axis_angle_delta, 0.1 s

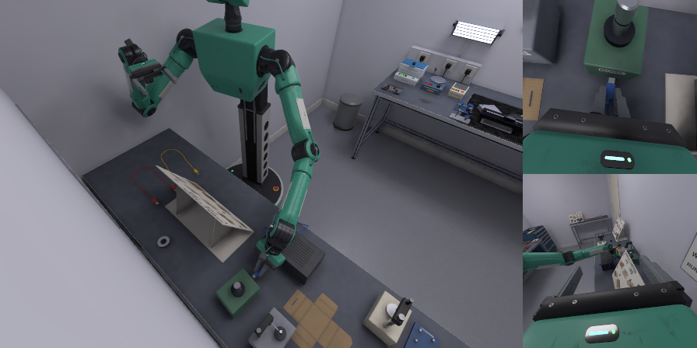R 491 -62 1396, 33 92 -22, 94 -34 2, 110. L 767 506 905, 49 -19 -85, -34 -94 1, 15. Base. Camera 1077 670 1879, -59 -30 -75, -46 89 1

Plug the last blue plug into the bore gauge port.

right position: 0.0 0.0 0.0; rotation: 0.60 -0.79 0.11 0.1
left position: 0.0 0.1 -1.1; rotation: 0.51 0.83 0.21 2.3; gripper: 0.0
base: 0.0 0.0 0.0
